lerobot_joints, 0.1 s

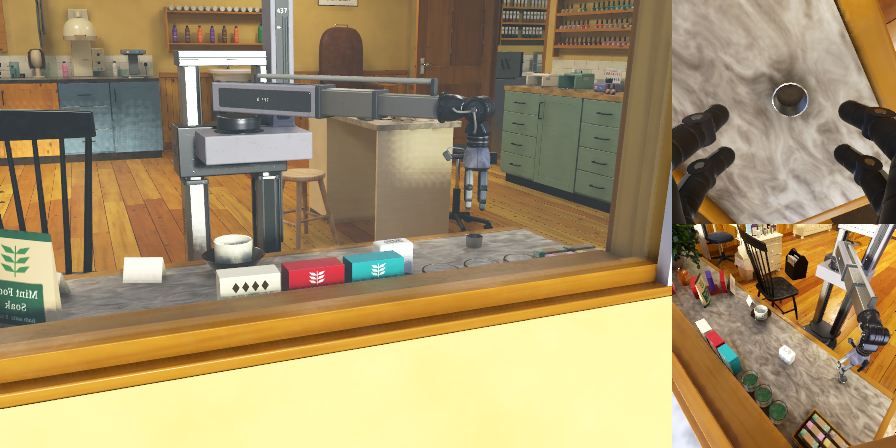R joints -38 162 162 0 -90 -112, 682 500 131, 1 0 -100, -87 50 -1, 78, tips 18 -47 147, 18 47 147, -18 47 147, -18 -47 147. Torso joints 707. Camera 2178 -479 537, -90 35 -26, 36 93 0
{"j1.pos": -38.4, "j2.pos": 162.5, "j3.pos": 162.5, "j4.pos": -0.2, "j5.pos": -89.7, "j6.pos": -111.6, "grip.pos": 62, "thumb_x.pos": 18.0, "thumb_y.pos": -46.8, "thumb_z.pos": 147.0, "index_x.pos": 18.4, "index_y.pos": 47.1, "index_z.pos": 146.8, "middle_x.pos": -18.4, "middle_y.pos": 47.1, "middle_z.pos": 146.9, "ring_x.pos": -18.4, "ring_y.pos": -47.4, "ring_z.pos": 146.9, "t1.pos": 706.6}

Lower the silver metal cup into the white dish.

{"j1.pos": -38.9, "j2.pos": 164.2, "j3.pos": 164.2, "j4.pos": 0.2, "j5.pos": -90.0, "j6.pos": -111.6, "grip.pos": 62, "thumb_x.pos": 18.0, "thumb_y.pos": -46.8, "thumb_z.pos": 147.0, "index_x.pos": 18.4, "index_y.pos": 48.2, "index_z.pos": 146.7, "middle_x.pos": -18.4, "middle_y.pos": 47.9, "middle_z.pos": 146.9, "ring_x.pos": -18.4, "ring_y.pos": -47.1, "ring_z.pos": 146.9, "t1.pos": 706.6}
